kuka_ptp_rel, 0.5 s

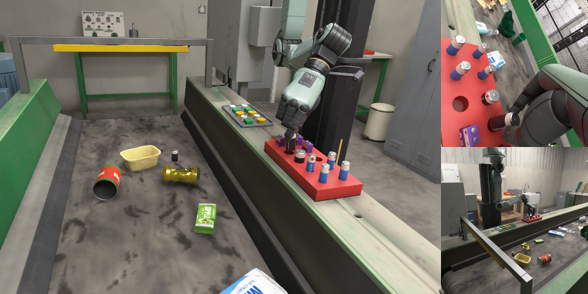R joints -80 -7 117 -32 -86 31, 255 370 284, 15 -17 -97, 77 64 0, 9, tips 20 36 148, 21 75 150, 8 54 76, -13 51 67. Torso joints 827. Base. Camera 681 1051 590, -30 -86 -41, -95 30 5

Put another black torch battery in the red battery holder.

PTP_REL {A1 -0.32, A2 -0.59, A3 -0.24, A4 -0.44, A5 1.16, A6 0.97}
GRIP(0.0)
